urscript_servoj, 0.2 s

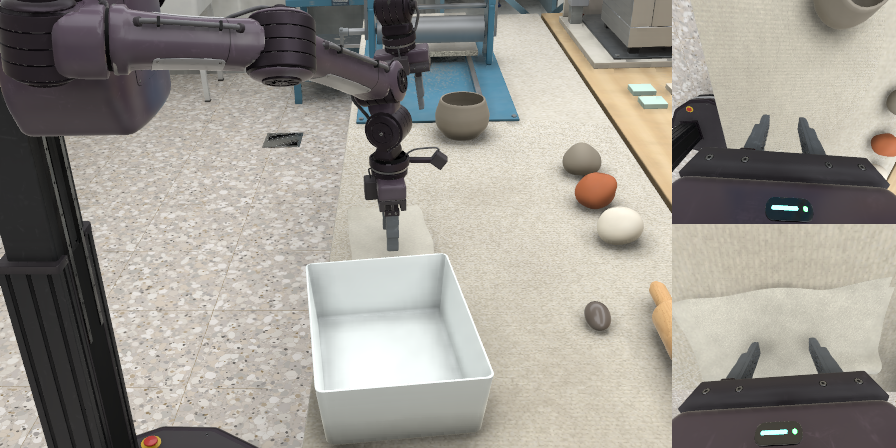R joints 84 -14 -121 53 -62 12 -25, 501 83 28, 0 0 -100, 10 -99 0, 70. L joints 86 64 -93 81 -76 -4 12, 540 420 153, 14 0 -99, 99 -9 14, 41. Torso joints 840. Camera 516 -1153 721, -8 88 -48, 100 7 -5
servoj([1.4611, -0.2369, -2.1155, 0.9264, -1.0804, 0.2061, -0.4282]) # right
rq_move(93) # right
servoj([1.4983, 1.1163, -1.6147, 1.4175, -1.3201, -0.0621, 0.2048]) # left
rq_move(161) # left
set_torso([0.840])

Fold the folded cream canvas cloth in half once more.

servoj([1.4563, -0.2393, -2.1185, 0.9195, -1.0777, 0.2060, -0.4304]) # right
